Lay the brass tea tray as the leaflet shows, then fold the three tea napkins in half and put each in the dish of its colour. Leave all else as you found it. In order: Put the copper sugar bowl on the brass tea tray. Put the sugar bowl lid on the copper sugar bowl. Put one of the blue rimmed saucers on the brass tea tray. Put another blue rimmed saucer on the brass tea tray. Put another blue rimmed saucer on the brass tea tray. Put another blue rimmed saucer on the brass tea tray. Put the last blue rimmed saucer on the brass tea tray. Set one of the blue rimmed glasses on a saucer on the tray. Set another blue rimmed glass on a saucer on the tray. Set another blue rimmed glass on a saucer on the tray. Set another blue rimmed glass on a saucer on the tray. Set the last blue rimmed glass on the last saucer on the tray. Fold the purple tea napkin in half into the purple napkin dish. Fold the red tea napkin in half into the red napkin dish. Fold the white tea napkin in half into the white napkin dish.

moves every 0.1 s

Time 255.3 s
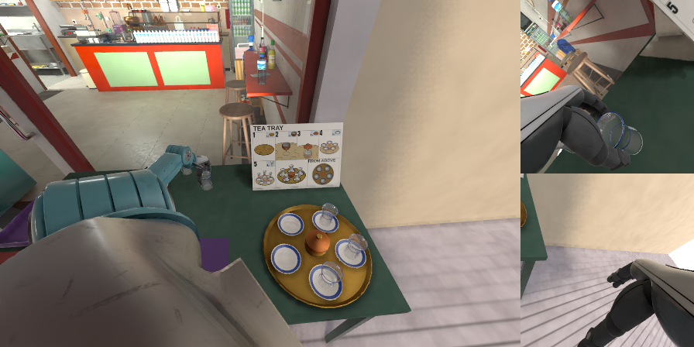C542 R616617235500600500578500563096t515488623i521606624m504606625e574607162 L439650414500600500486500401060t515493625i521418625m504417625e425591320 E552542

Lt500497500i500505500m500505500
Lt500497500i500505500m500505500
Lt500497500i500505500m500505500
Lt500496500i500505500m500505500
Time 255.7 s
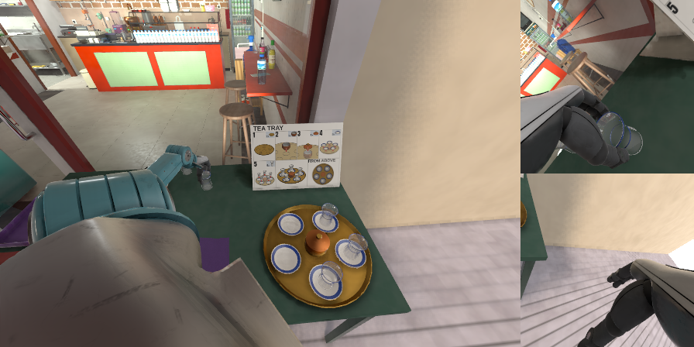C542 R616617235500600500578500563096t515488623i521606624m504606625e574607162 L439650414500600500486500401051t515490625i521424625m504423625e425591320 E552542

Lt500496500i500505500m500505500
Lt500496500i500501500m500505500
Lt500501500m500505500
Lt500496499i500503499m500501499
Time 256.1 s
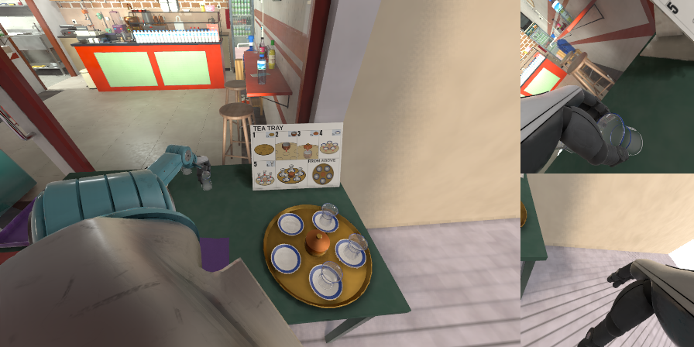C542 R616617235500600500578500563096t515488623i521606624m504606625e574607162 L439650414500600500485500401047t515489625i521426626m504428626e425591320 E552542

Lt500492499i500506499m500501499
Lt500488499i500507499m500502499
Lt500490499
Lt501490499i499507499m500504499
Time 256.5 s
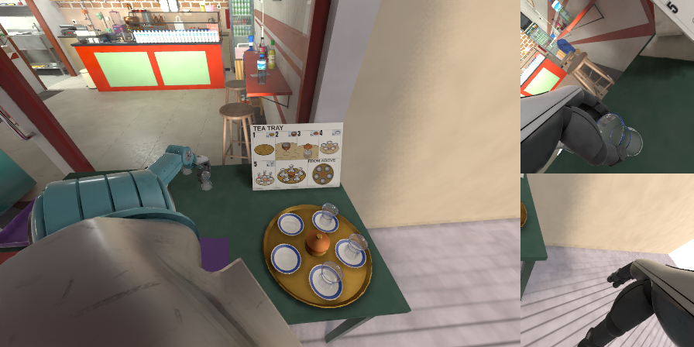C542 R616617235500600500578500563096t515488623i521606624m504606625e574607162 L439650414500600500486499401045t515487624i521427625m504427625e425591320 E552542

hold
hold
L500496500i500507499
L501491500
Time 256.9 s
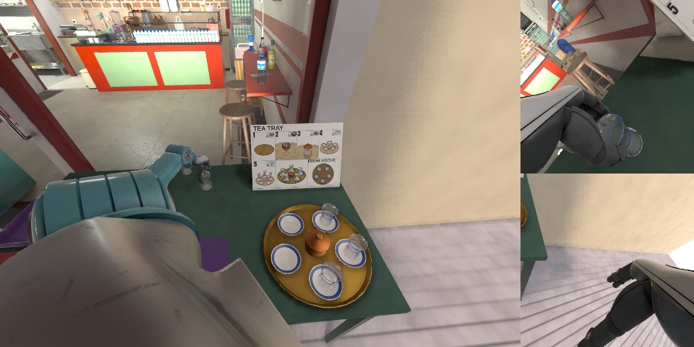C542 R616617235500600500578500563096t515488623i521606624m504606625e574607162 L439649414500600500486500401044t515487624i521427625m504427625e424591320 E552542

L501486500
L501484499
L506483496500501500500t500490499m501505499
L512485493500503500500
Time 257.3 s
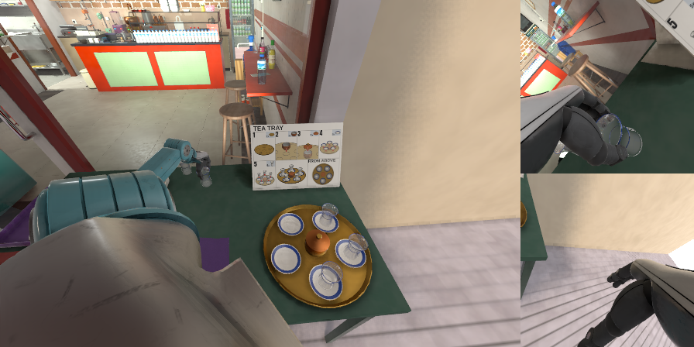C542 R616617235500600500578500563096t515488623i521606624m504606625e574607162 L441643413500600500484500401043t516486624i521428625m504427625e423590319 E552542

L519490489500504500500
L524494486500505500500
L529497483500506500500
L531498481500507499500
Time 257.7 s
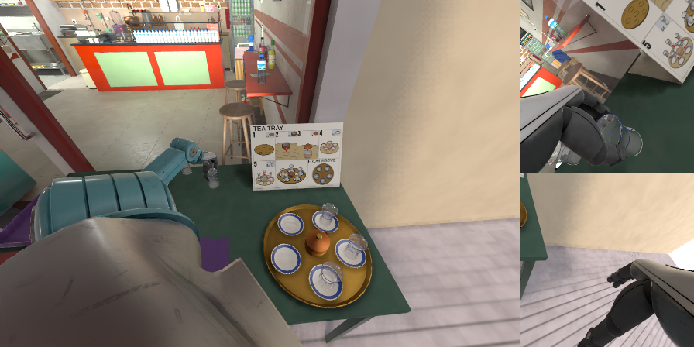C542 R616617235500600500578500563096t515488623i521606624m504606625e574607162 L451640407500600500477500403043t516486624i521428625m504427625e422591316 E552542

L533499480499508499500
L535498480499508500500
L536498480500508500500
L536498479500508500500
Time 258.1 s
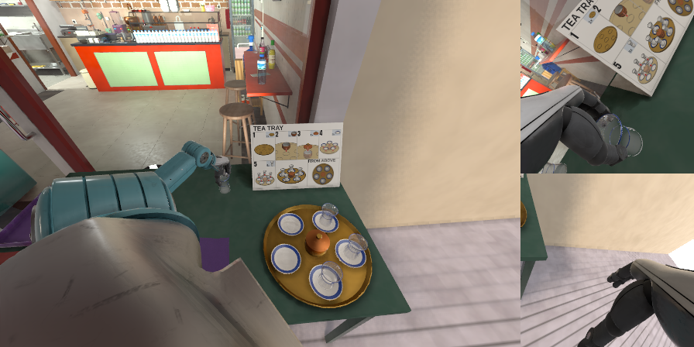C542 R616617235500600500578500563096t515488623i521606624m504606625e574607162 L466640399500600500466500406043t516486624i521428625m504427625e422594313 E552542

L536498478500508500500
L536498479500508499500
L536498479500508499500
L536499479499508500500
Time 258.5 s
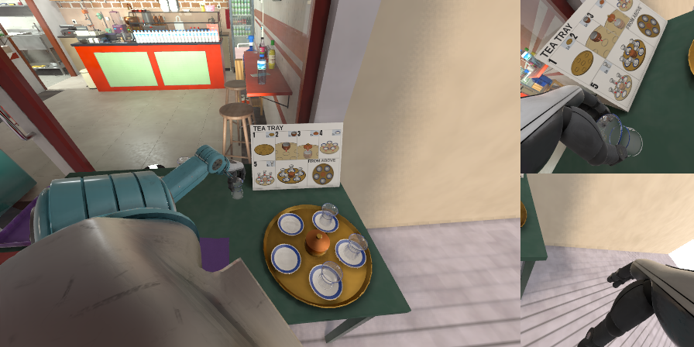C542 R616617235500600500578500563096t515488623i521606624m504606625e574607162 L481639390500600500456500410043t516486624i521428625m504427625e424596312 E552542

L537499479499507500500
L537499480500506500500
L536500480500506499500
L536500480499506499500
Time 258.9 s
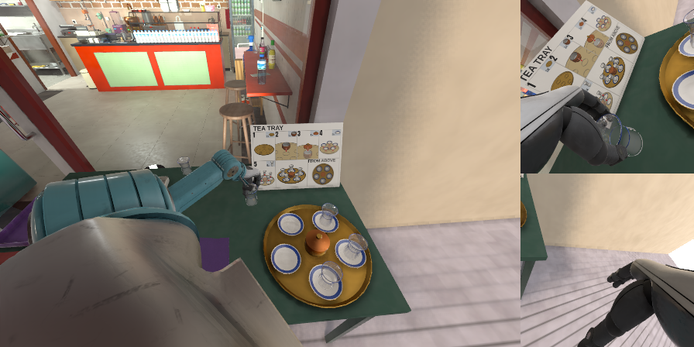C542 R616617235500600500578500563096t515488623i521606624m504606625e574607162 L496639382500600500448500415043t516486624i521428625m504427625e429599313 E552542

L536500480500506500500
L537500480500506500500
L537500480500506499500
L536501480500506499500
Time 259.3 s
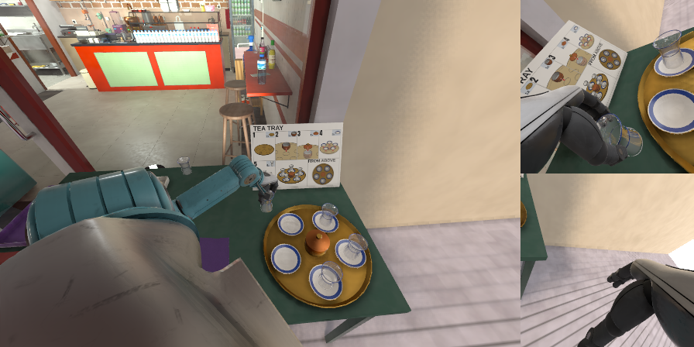C542 R616617235500600500578500563096t515488623i521606624m504606625e574607162 L511639374500600500441500420043t516486624i521428625m504427625e436603314 E552542

L534501481500506500500
L532501483500505500500
L530500484500504500500
L527500485499504500500
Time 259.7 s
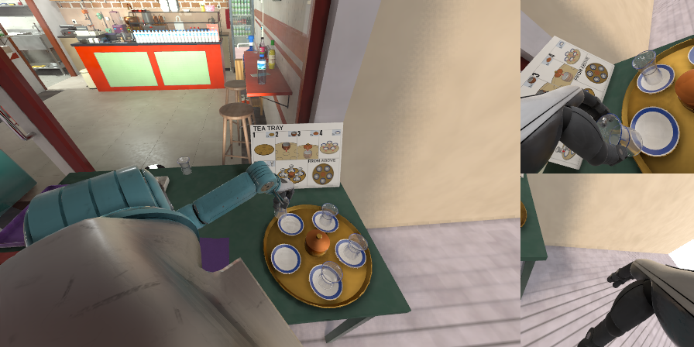C542 R616617235500600500578500563096t515488623i521606624m504606625e574607162 L525640367500600500435500424043t516486624i521428625m504427625e445606315 E552542

L524501487499504500500
L520503489500504499500
L515505492
L511507494500502500500
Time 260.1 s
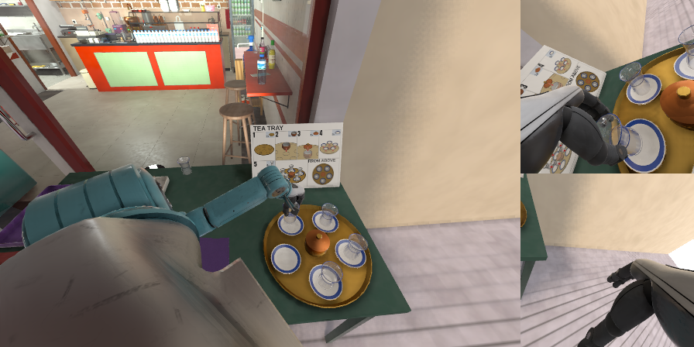C542 R616617235500600500578500563096t515488623i521606624m504606625e574607162 L532641363500600500432500427043t516486624i521428625m504427625e451608315 E552542

L506509497500501500500
L502509499
hold
hold
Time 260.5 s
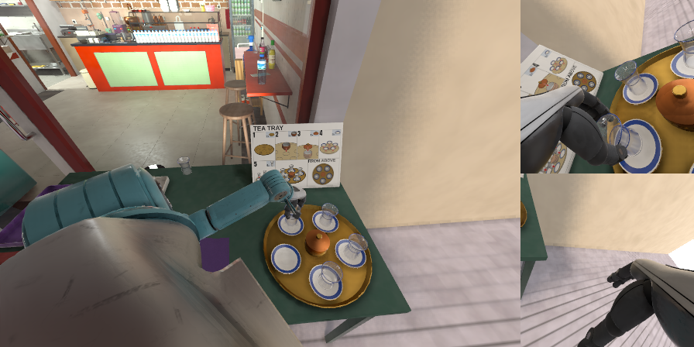C542 R616617235500600500578500563096t515488623i521606624m504606625e574607162 L533644362500600500431500427043t516486624i521428625m504427625e452609314 E552542

L500500500
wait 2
L500504499
L500507499
L500508499
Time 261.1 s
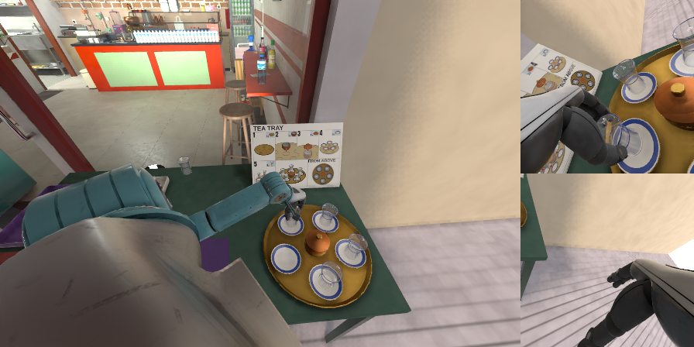C542 R616617235500600500578500563096t515488623i521606624m504606625e574607162 L533646362500600500431500427043t516486624i521428625m504427625e452609313 E552542

L500507500
L500505500
L500503500
hold
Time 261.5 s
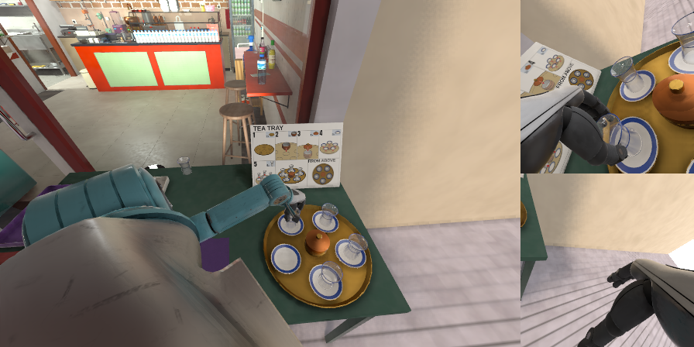C542 R616617235500600500578500563096t515488623i521606624m504606625e574607162 L533648362500600500431500427043t516486624i521428625m504427625e452609313 E552542

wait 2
Lt500495500i500503500m500503500
Lt501500500i500501500m500501500
Lt500501500i500499500m500499500
Lt500501500i500498500m500498500
Lt500502500i500497500m500497500
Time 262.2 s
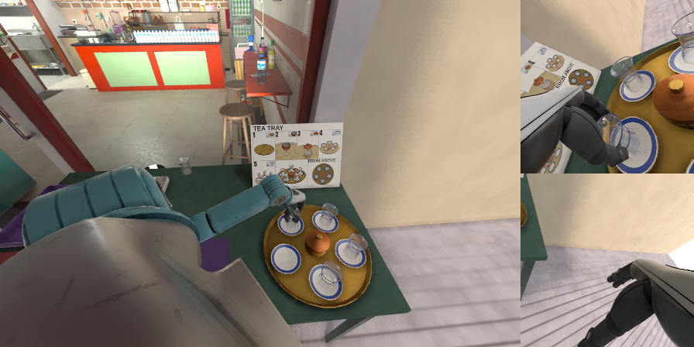C542 R616617235500600500578500563096t515488623i521606624m504606625e574607162 L533648362500600500431500427046t516488624i522427626m504426626e452609313 E552542

Lt500502500i500497500m500497500
hold
hold
Lt500503500i500493500m500493500
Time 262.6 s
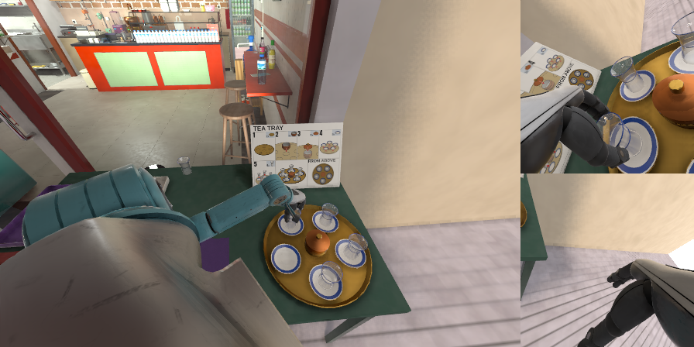C542 R616617235500600500578500563096t515488623i521606624m504606625e574607162 L533648362500600500431500427051t516490624i522424626m504423626e452609313 E552542

Lt499505500i500490500m500490500
Lt499503500
hold
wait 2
Lt500505500i499494500m500495500
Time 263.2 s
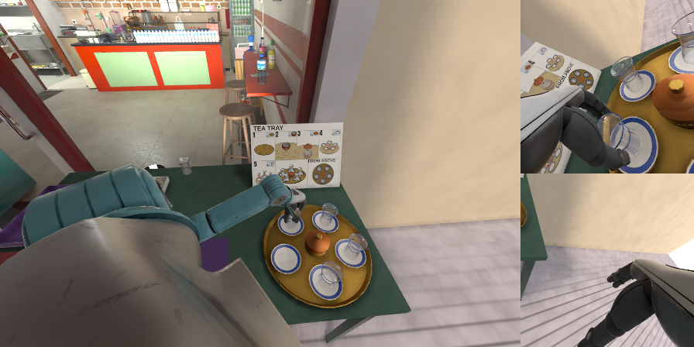C542 R616617235500600500578500563096t515488623i521606624m504606625e574607162 L533648362500600500431500427064t515493624i522414626m504414626e452609313 E552542

Lt500507500i499492500m500493500
hold
hold
hold
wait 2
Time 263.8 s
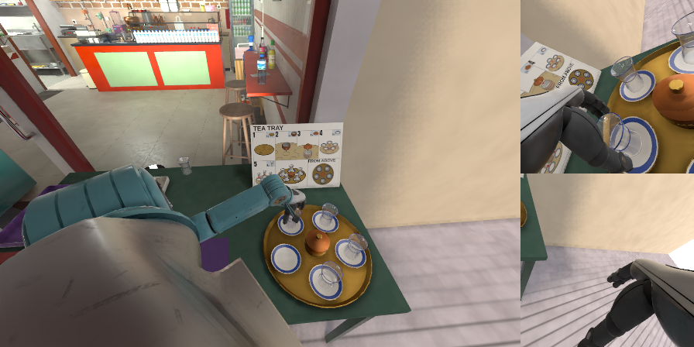C542 R616617235500600500578500563096t515488623i521606624m504606625e574607162 L533648362500600500431500427078t515500624i521407626m504407626e452609313 E552542

hold
L500494500t500501500i500498500m500498500
L500486500t500503500i500497500m500497500
L499478501t500503500i500497500m500496500
L496474502500499501500t500503500i500498500
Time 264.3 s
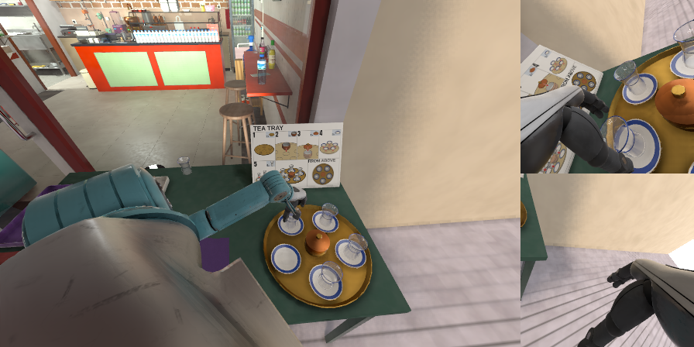C542 R616617235500600500578500563096t515488623i521606624m504606625e574607162 L533643362500600500431500427083t515502624i521404626m504404626e452609314 E552542

L488473506501498501500t500502500i500498500m500497500
L478475512501497502500
L467481518502495503500
L460486523502494504500
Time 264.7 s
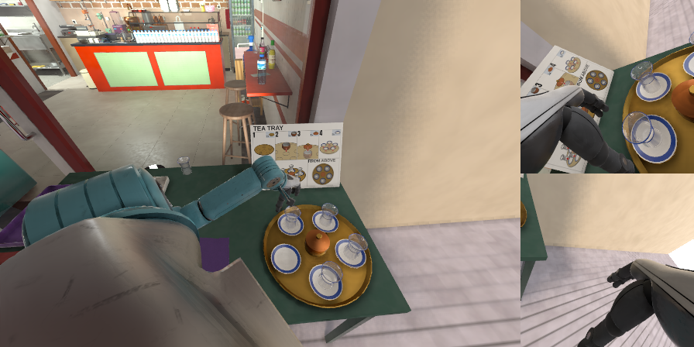C542 R616617235500600500578500563096t515488623i521606624m504606625e574607162 L525633366498600502435500424088t515504624i521402626m504401626e447605318 E552542

L456489525502493504500
L454490526503493504500
L454490525503493504500
L455490524503493505500
